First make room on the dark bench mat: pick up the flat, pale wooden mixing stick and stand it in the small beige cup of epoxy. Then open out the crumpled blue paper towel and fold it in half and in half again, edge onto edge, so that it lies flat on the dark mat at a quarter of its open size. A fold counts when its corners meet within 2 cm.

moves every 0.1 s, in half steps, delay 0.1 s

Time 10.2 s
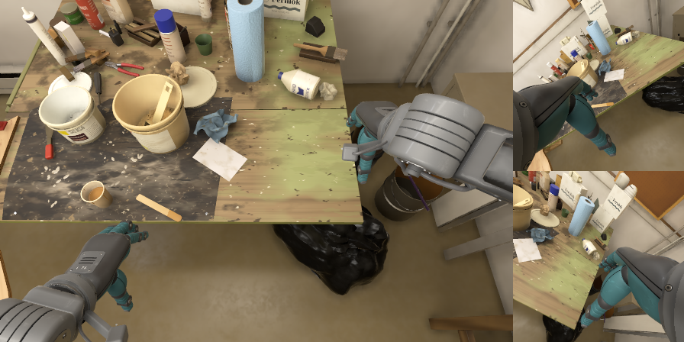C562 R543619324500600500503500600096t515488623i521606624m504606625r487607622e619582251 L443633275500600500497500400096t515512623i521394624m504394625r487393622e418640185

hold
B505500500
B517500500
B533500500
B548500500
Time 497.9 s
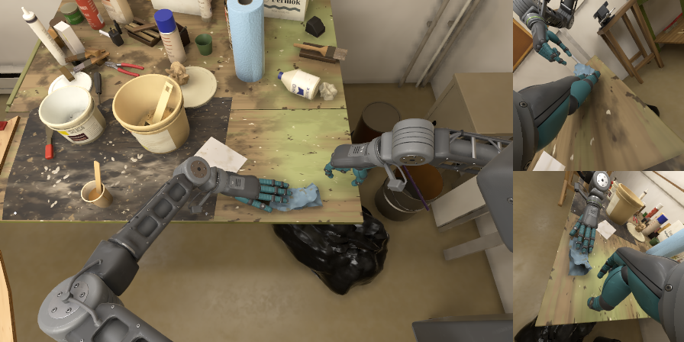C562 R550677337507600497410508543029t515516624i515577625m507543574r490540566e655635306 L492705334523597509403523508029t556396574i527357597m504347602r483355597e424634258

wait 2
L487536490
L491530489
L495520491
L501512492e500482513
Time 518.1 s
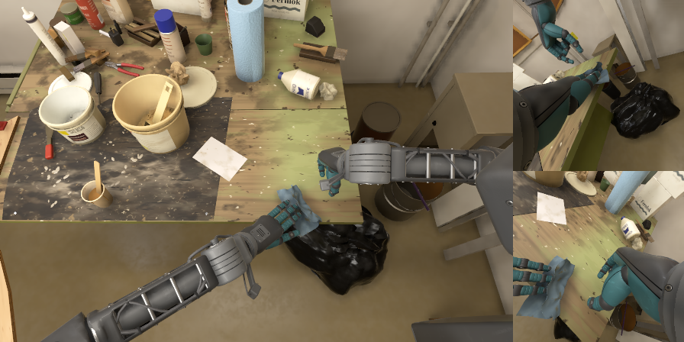C562 R540675333504598483477518596029t515516624i515578626m507543574r490540566e634638313 L502696302503599514426512434029t556396574i527357597m504346602r482355598e413619230

R543482500 L512520516
R539484498 L506528508500504500500
R526488498 L499534498
R514494499 L492534493
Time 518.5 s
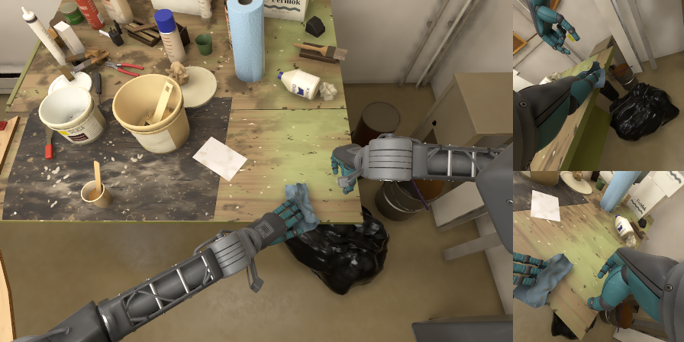C562 R548672333504598483477517596029t515516624i515578626m507543574r490540566e641637312 L504700305503599514423512437029t556396574i527357597m504346602r482355598e414623235

L488532491
L488528494500502500500
L484522502498506501500m500503503e499494506
L481516512498512504500i501503505m501506506
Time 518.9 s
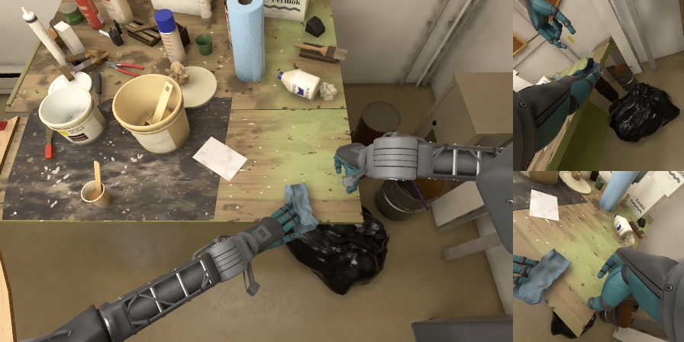C562 R549671333504598483477518596029t515516624i515578626m507543574r490540566e643636311 L503705304506599516423514438033t556396574i526353592m504342596r482354597e414624234

L476512521496516505500i501505507
L474510525495518506500i500505506m500508509
L474510528493518508500i499505507m500508510r499502502
L475510530493518508500i499506508m499509511
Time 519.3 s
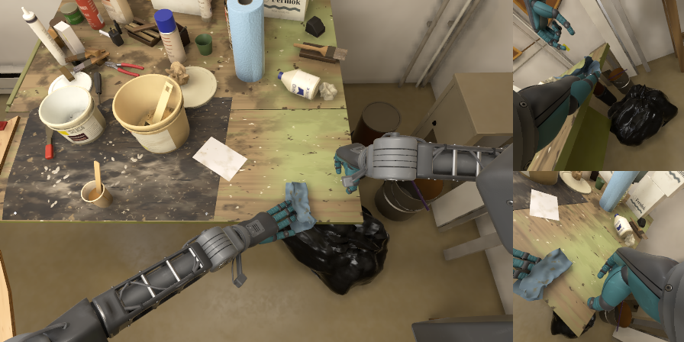C562 R549671333504598483477518596029t515516624i515578626m507543574r490540566e643636311 L499705309508598517416516448033t556396574i528353592m505343596r483354596e414622236

R500500500 L475510530493518508500i498508510r499502502
L475512530493518508500i498509510m498510512r499502502
L475512530493518508500i497509510m498510512
L475512530493518508500m498509510
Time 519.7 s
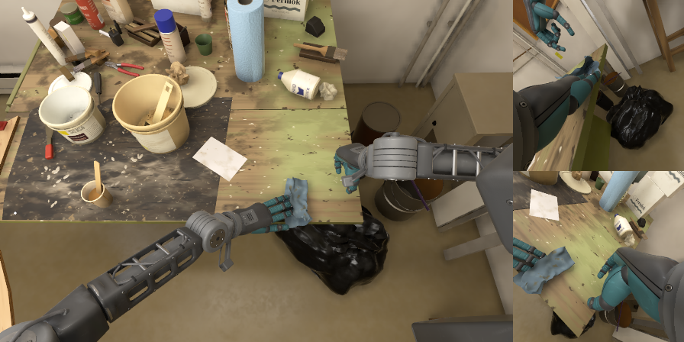C562 R549671333504598483477518596029t515516624i515578626m507543574r490540566e643636311 L496705315510598516410516460032t556396574i528354594m506343597r482356598e414621240

L475514527493518508500m498511512
L475514530493518508500i498509509r500499500
L475514530495518509500i498509510m498511512
L478514530495518509500i498509510m497512513r501500499
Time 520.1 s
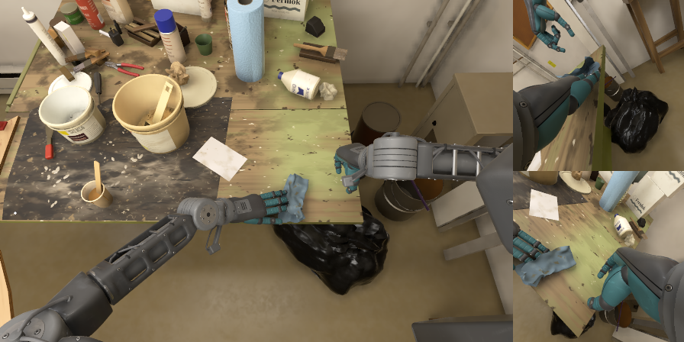C562 R549671333504598483477518596029t515516624i515578626m507543574r490540566e643636311 L493704321513598514405516472031t556396574i527355595m505344599r482355598e415623244

L481514530495518509500i498509510m497513513
L481514530495518509500i498510510m497513514
L481514530496518511500i498510510m498513514r500501500
L481516530496516511500m497513513
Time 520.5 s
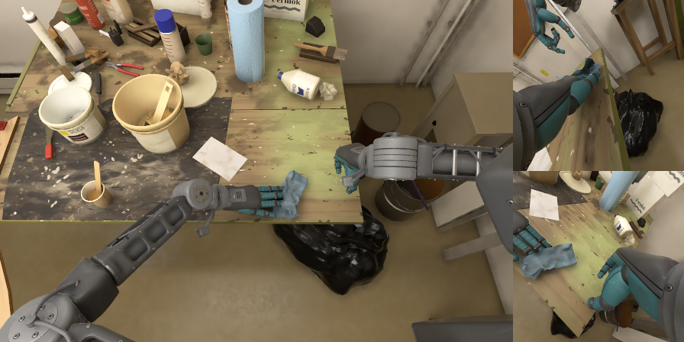C562 R549671333504598483477518596029t515516624i515578626m507543574r490540566e643636311 L491704327515598512402517486030t556396574i526356596m505345600r482357600e418625250

L484516525496514511500r500497495
L486516518496510511500r500496494
L489516509497504512500m497513512r500496493
Li499508508m498513513r500497495
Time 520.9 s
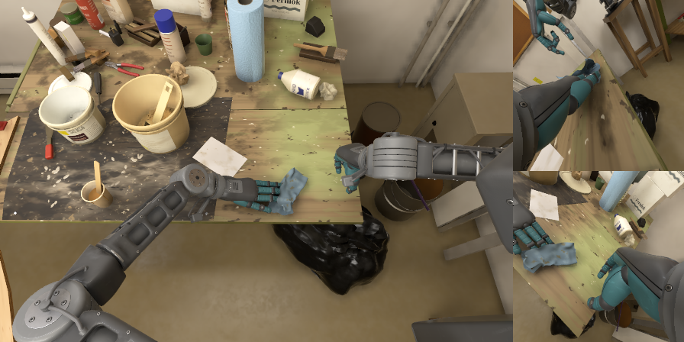C562 R549671333504598483477518596029t515516624i515578626m507543574r490540566e643636311 L489704332517598510402517497029t556396574i526357597m504346601r483357600e420628255

Lr500501500
Li500508508
Lm498514513r500501501
Lr499497495
R500500500 L493518498m498514513r499496494
R500500503 Lr499495493
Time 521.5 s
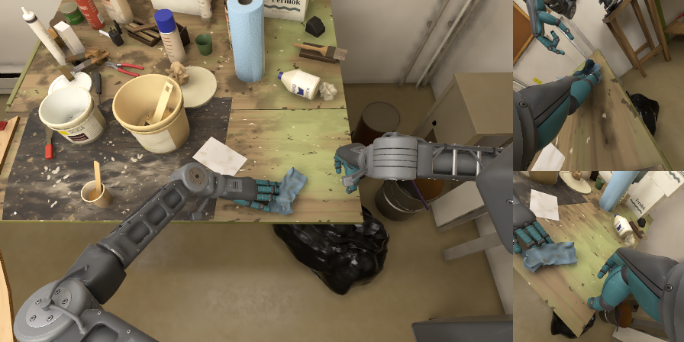C562 R549671333504598483477518596029t515516624i515578626m507543574r490540566e643636311 L489704332517598511402517497029t556396574i526357598m504346602r483358602e420628255

R501500504 Li500507508r500497495
Lr500501500
hold
Li500507507r500501501
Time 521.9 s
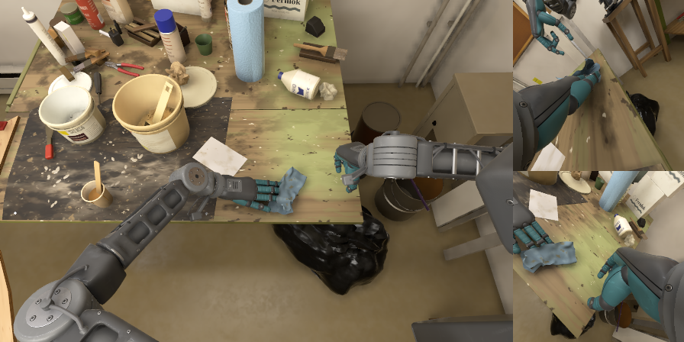C562 R549671334504598483477518596029t515516624i515578626m507543574r490540566e643636311 L489704332517598511402517496029t556396574i526357598m504346601r482358601e420628255

Lr500496495
Rt502501500i500502500 Lr500496494
Rt522511500i501514499m499500511r500499503 Li501507506m498514513r500495493
Rt546534490i504538492m498520540r499502524 Lr500497495
Rt551554473i506552481m497570548r496537551 Lr500501500
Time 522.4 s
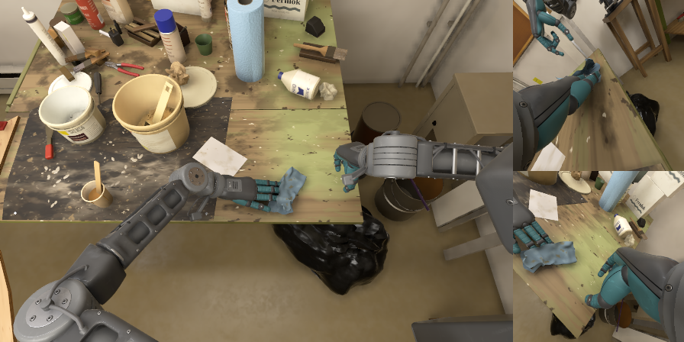C562 R549671334504598483477518596028t528521625i515587625m506543581r490539569e643636311 L489704332517598511402517496029t556396574i526357597m504346601r483357600e420628255

Rt528566458i510545477m499602518r493590538 Li501507507m498514514
Rt495558459i509528480m500584490r494594509 Li501508508r500501501
Rt485535475r497562484 Lr499496495
Rt491514488i502505494m500511491 Li501507507r499496494
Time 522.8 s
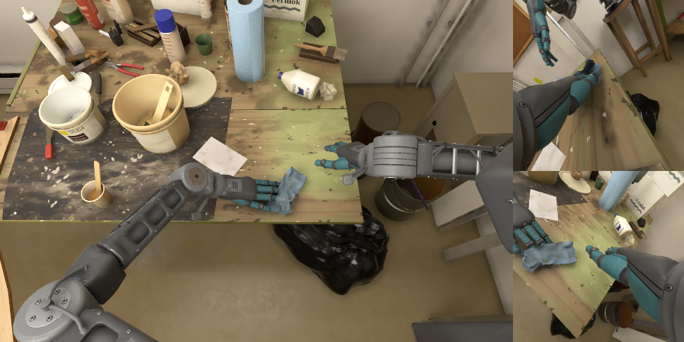C562 R549671334504598483477518596030t562599577i526642600m504647609r483634608e643636311 L489704332517598511402517496029t556396574i526358598m504346602r483359602e420628255

Rt494505497i500503496m500507493r499510491 Lm498514513r499495493
Rt496502500i500501498r499507493 Lm498514513r500497496
Lr500501500
Rt498501500 Li501506506
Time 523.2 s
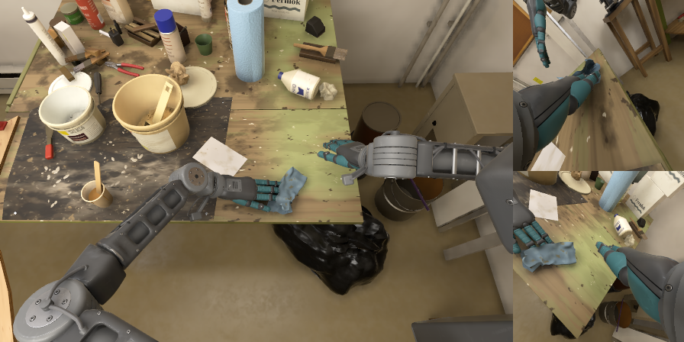C562 R549671334504598483477518596030t557603575i527644597m504653602r482644599e643636311 L489704332517598511402517496029t556396574i526358597m505346602r482357600e420628255

Lm498515513r500497496
Lr500496495
Li501505506r500496494
R499500496500498500500 Lm498515514r500496494
R500502487503494500500t501499500 Lm498516515r500501500
R501506479504486499500
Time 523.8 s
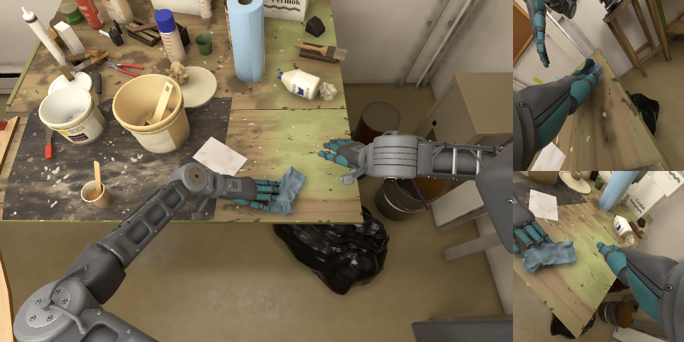C562 R549671334504598483477518596029t555604574i527643597m504653602r482645598e643636311 L489704332517598511402517496029t556396574i527357597m504346601r483357600e420628255

R503510465507478499500t500499500 Lm498516515
R503514455510470500500t500501500 Lr499496494
R502514448514466502500e529500488 Li501505505m498515514r499495493
R504514446514466502500e529498488 Lr499495492
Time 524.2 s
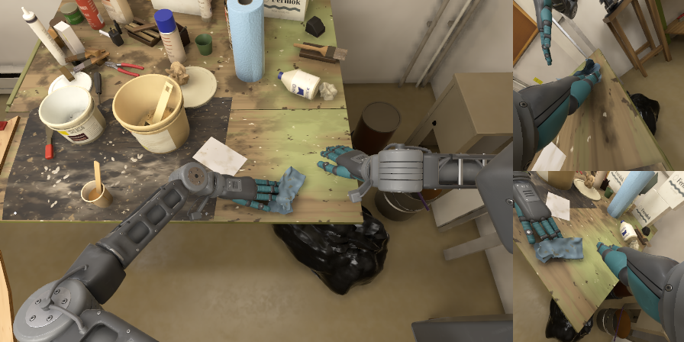C562 R549673328506599488464513592030t556603574i527643597m504653602r482645598e646637310 L489704332517598511402517496029t556396574i527357598m504347602r483359602e420628255

R504514446513466500500 Lr500497496
R502516448511466501500 Li501505505r500501500
R503516452511466501500
R500516462510464503500 Lr500501501
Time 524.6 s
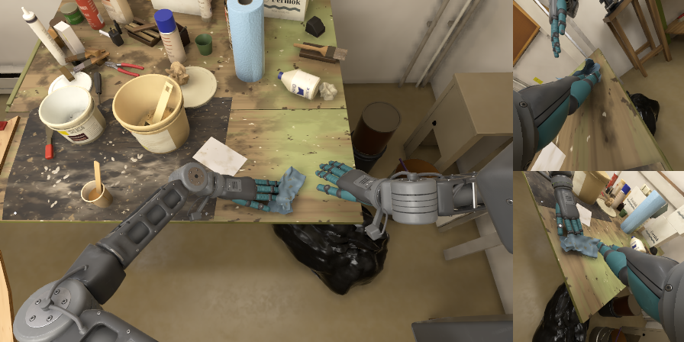C562 R550676317507600501440503580029t556604574i527643597m504653602r482645598e652638307 L488704332517598511402517496029t556396574i527357597m504346601r483358602e420628255

R498518478508464504500 Lr500496495
R494520495506464505500 Li502504505r500496494
R492522506504466505500 Lr500495493
R491522512502464506500 Lm499515515r500497495
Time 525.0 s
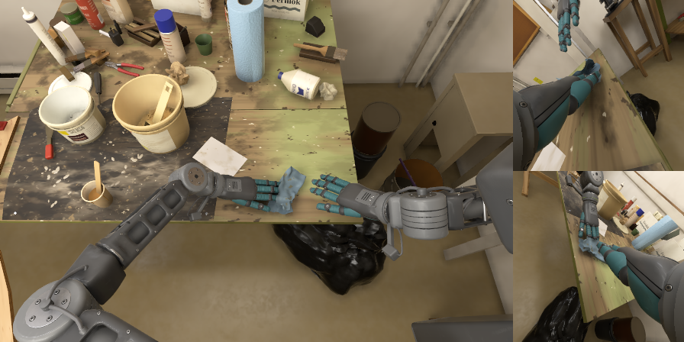C562 R549679313504600507424498565029t556604574i527643597m504653602r482645598e657638304 L488704332517598511402517496029t556396574i527357597m504346602r483358601e420628255

R491522515503464508500e523486490 Li502504504r500501500
R493522513503464508500
R491522512503464508500 Lm498516515r500501501
R490522513502466506500 Lm498517515r499496495
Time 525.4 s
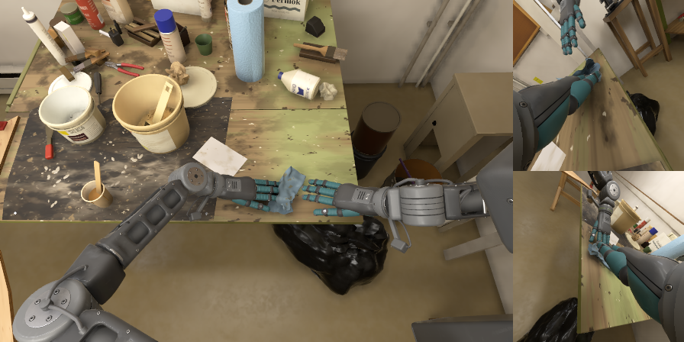C562 R547684316497599510409493541029t556604574i527643597m504653602r482645598e662635302 L488704332517598511402517496029t556396574i527357597m505346602r483359602e420628255

R490524513502468506500 Li501504504r499495494
R490526513502472506500 Lm498515514r499495493
R490534510501478504500 Lr500500499
R489534506501486502500
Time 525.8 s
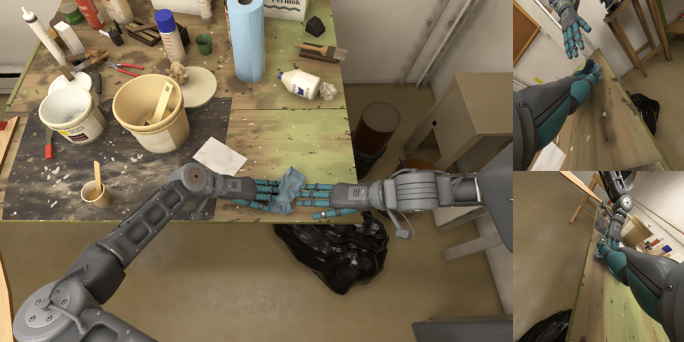C562 R545688319491599510403489523029t556604574i527643597m504653602r482645598e662634302 L488704332517598511402517496029t556396574i527357597m505346602r482356599e420628255

R490530503 Li501504504r500501500
R494522502500498500500 Lr500496495
Lr500496494
Lm498516514r500495493
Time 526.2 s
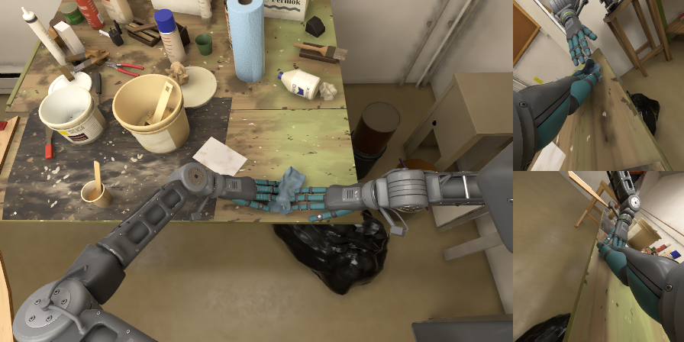C562 R542694320490599510402489516029t556604574i527643597m504653602r482645598e660636303 L488704332517598511402517496029t556396574i527357597m505346602r483358602e420628255

Lm498516514r500501500
Li500504504r500501500
Lr500501501
Lr499496495
Lr499496494
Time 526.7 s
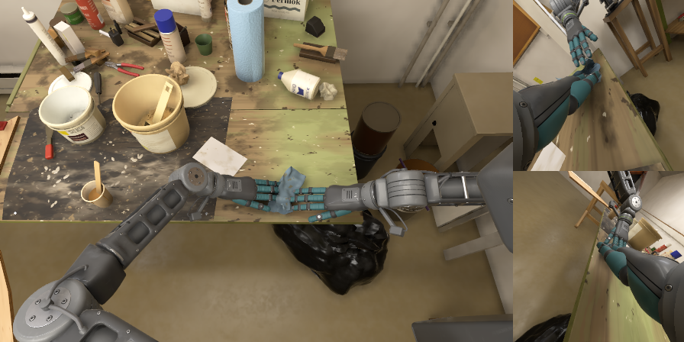C562 R542694320490599510402488516029t556604574i527643597m504653602r482645598e660636303 L489704332517598511402517496029t556396574i527357597m504347601r483358601e420628255

R499504498 Li500504504m498516515r499495493
R496510498 Lr500500499
R493516498 Li501504505
R492520499 Li501504504r500501500
R492524499 Li501504505r500496495
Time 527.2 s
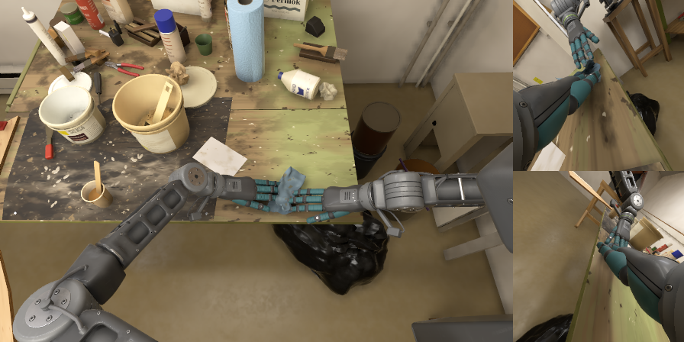C562 R541696320490599510402488516029t556604574i527643597m504653602r482645598e659637303 L488704332517598511402517496029t556396574i527357597m504346602r482358602e420628255

R496526498 Li501503504r500496494
R500528497 Lr500495493
R509530498 L498518497r500501500
R515532496m501498502 Li501504504r500501500
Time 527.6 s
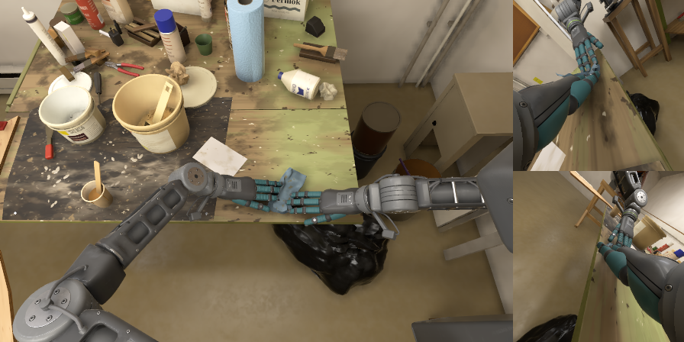C562 R541701320489599511402488516030t556604574i527643597m504655600r482645597e658640302 L488704332517598511402517496029t556396574i527357597m504346601r483357600e420628255

R518536496 Lm499517516r500501501
R518536496m500496505r500497503 Lr499496495
R516534498m500494507r500495505 Li501503503r499496494
R515528496m500493509r500494506 Lr499495493
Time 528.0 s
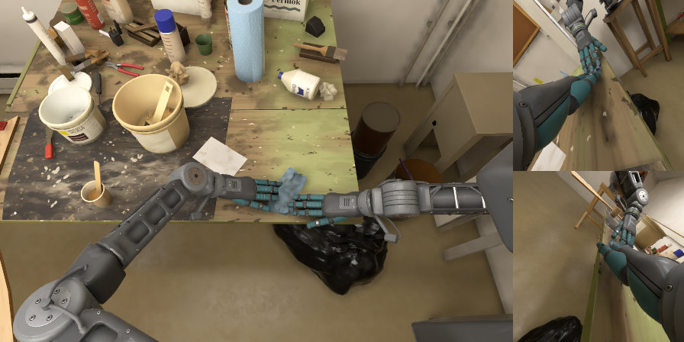C562 R542705320486598512402485515033t556604574i526646593m504658595r483648593e660642300 L488704332517598511402517496029t556396574i527357597m505346602r483358601e420628255

Ri501495506m501491512r500494507 Lr500497496
R510520497i501494508m501489514r500494507 Lr500501500
Ri501493509m501488515r500494507
Ri501492510m501486515r500494507 Lr500501500
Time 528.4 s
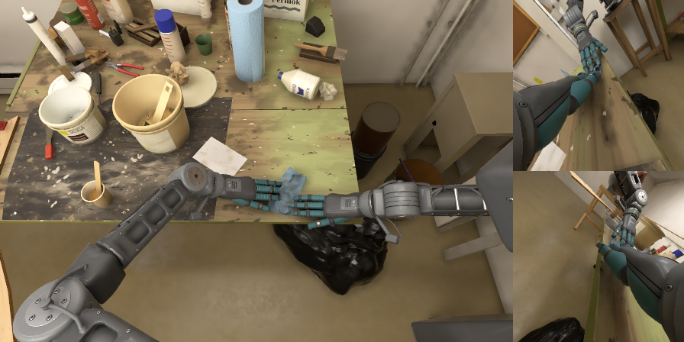C562 R543706320484598512403483515034t556604574i527647592m504659595r483646596e661642299 L488704332517598511402517496029t556396574i527357597m505346602r483358602e420628255

Ri501492510m501485516 Li500503504m498518515r500496495
Ri501491510m501485516 Lr500496494
Ri500491510m501485516r499495506 Lr500495493
Ri500491510m501484516 Li499502502m498518516r500496495
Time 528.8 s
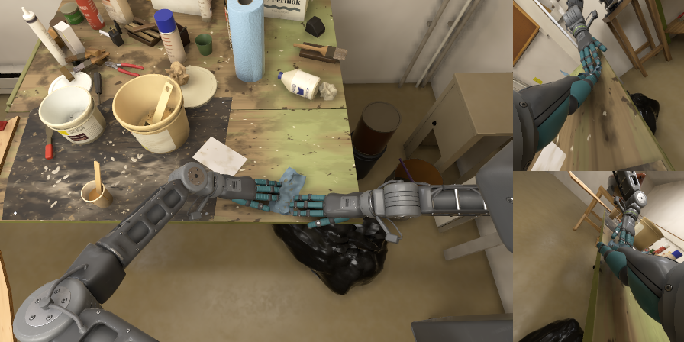C562 R542705320484598512403482515032t556604574i527646594m504657598r482644598e661642299 L488704332517598511402517496029t556396574i527356597m505346601r483357600e420628255

Ri500491510m501484516r500496505 Lm498519517r500501500
Ri500490510m501483516r500496504 Lr500501500
Rm501483516 L499514496i499504503r500501500
Ri500490510m501483516r500497503 L502508496r499497495
Rm501483516r500498502 L505500496r499496494
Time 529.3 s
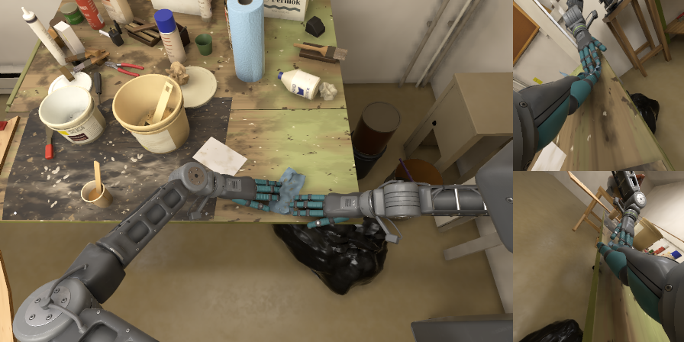C562 R542705320483598512403481515030t556604574i527644596m504655599r482643599e661642299 L488704332517598511402517496029t556396574i527357597m504347602r483358602e420628255

Rm501482517 L509492495i500502503m498518516
Rr501499501 L506486498i500501501r500501500e499480508
Ri500490510 L499482498i500498499r500501500
Rm501481518r501499501 L482482499i501496496m499510508r500497496
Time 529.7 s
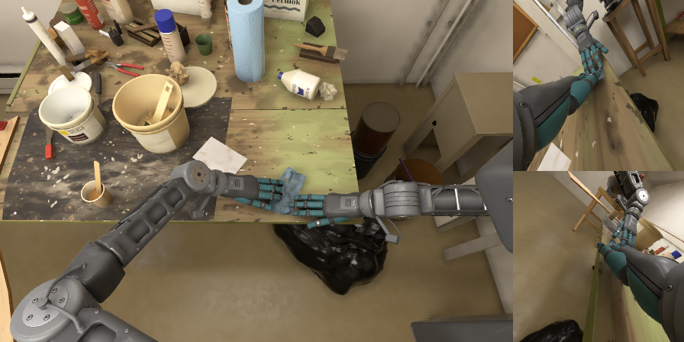C562 R542705320483598512403481515030t556604574i527644596m504655600r482643599e661642299 L490701332514598510401515496024t556396574i526360600m504353609r482358601e420626256

L465486497i501496496m499506504
Rm501480518r501500500 L453490498m499503502
Rm501480519 L449490497m500497498
Ri500490511m501479519r500501499 L448488498i500500501m501489492r500501501
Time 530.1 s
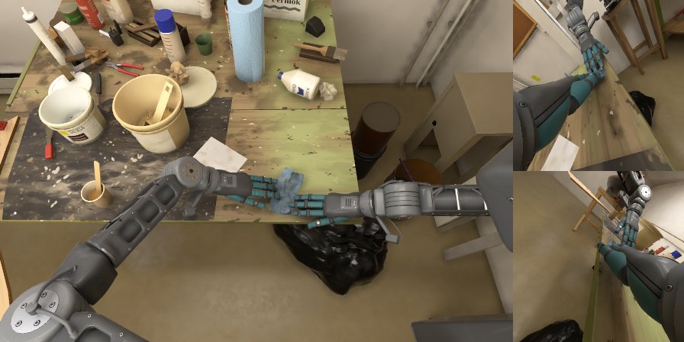C562 R542705320483598512403481515030t556604574i527644596m504655600r483643599e661642299 L483698332512599510401512495021t556396574i527356596m503363616r483358601e419623254

L446484496500500503500m502489490r500497496
Rr500501499 L451472493499500506500i500501501m501492492
Ri500491509m502479519r500501499 L458454485499500508500m501495494
Rm502478519r500501499 L460438481499498511500i500500499m500495495
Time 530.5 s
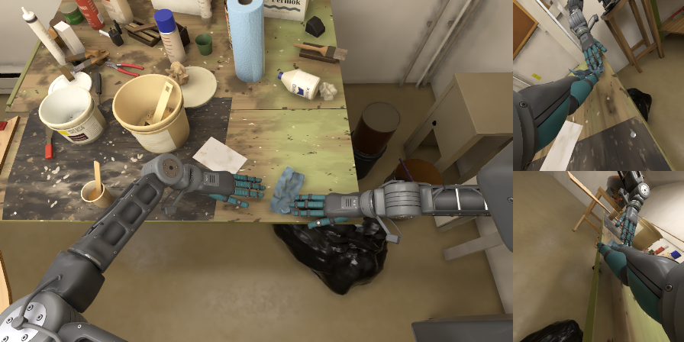C562 R542705320483598512403481515030t556604574i527644597m504655601r483644599e661642299 L473694332510599510401510495027t556396574i527357597m504351607r483359602e417621250

Rr500501499 L463432478498498514500m500497497
Ri500490509 L468438482497498512500
L475452484497500510500r500501500
Rm502478519 L486470488r499497496
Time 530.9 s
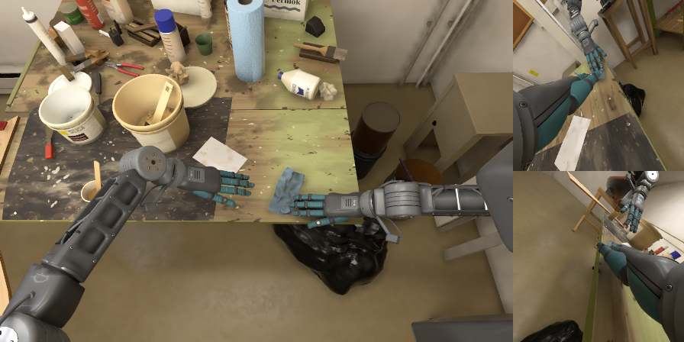C562 R542705320482598512403481515029t556604574i527643598m504654601r483645597e661642299 L464681329501600509400502494029t556396574i527357596m504347602r483358601e414616243

hold
hold
hold
Ri501492508 Lr500497496
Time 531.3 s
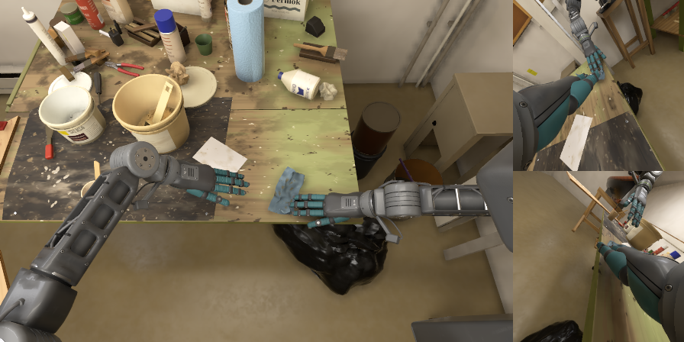C562 R542705320482598512403481515029t556604574i527643597m504654601r483645597e661642299 L462677328499600509400500495029t556396574i527357596m504347602r483358601e414615241

hold
hold
L505502496
Ri500492508m502477519
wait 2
Ri500493508 Li499500501
Lt512510506i497505507m500509508r500500499
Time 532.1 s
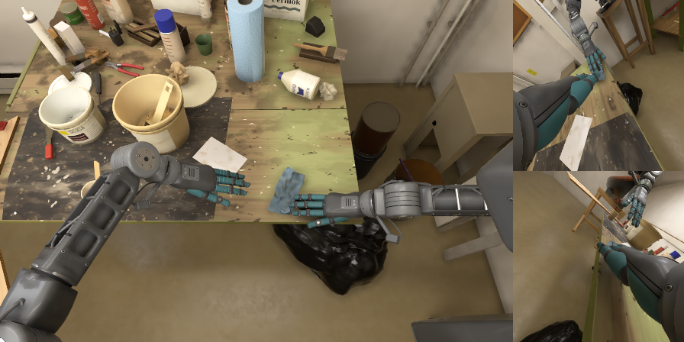C562 R542705320482598512403481515029t556604574i527643598m504654601r483645597e661642299 L462677327499600509400500495029t556396574i527357596m504347602r483358601e414615241

Ri500493507 Lt523536523i493518517m499549524r501527516
Lt512565540i491529523m500593506r504576512
Rm502477519 Lt475586544i492530519m502594466r507596474
Lt444581529i495519510m503557453r506568447
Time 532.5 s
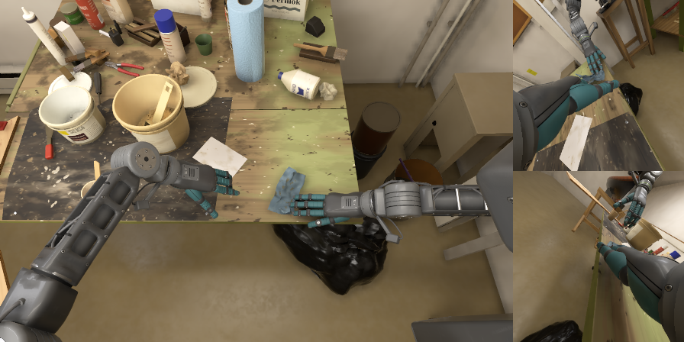C562 R542705320482598512403480515029t556604574i527643598m504653602r483645597e661642299 L462677327499600509400500495029t570457614i517386620m504440610r487436612e414615241

Lt450550511r503524454
Ri500494506 Lt472528498
Lt488511497m500500494r500500495
Lt493506498
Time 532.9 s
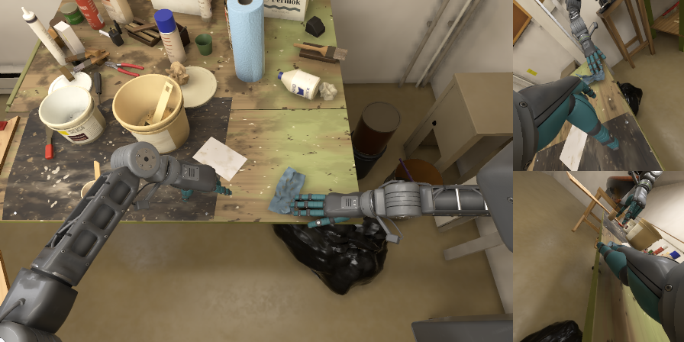C562 R542705320482598512403480515029t556604574i527643598m504654602r483645597e661642299 L462677327499600509400500495068t521509624i515394623m506457578r490460567e414615241

hold
hold
Ri500495506
hold
Ri500495505
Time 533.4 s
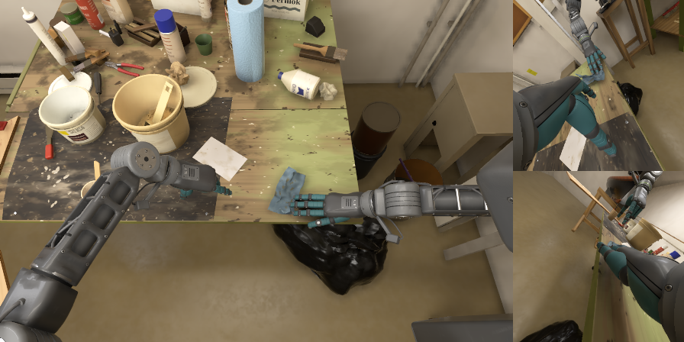C562 R542705320482598512403481515029t556604574i527643597m504654601r483645597e661642298 L462677327499600509400500495072t515513623i515394623m506456574r490460566e414615241

hold
Rm502476520 L505502496t500495501i500507502
L514502495499500493500
L525502493499498483500t500489501i500510501
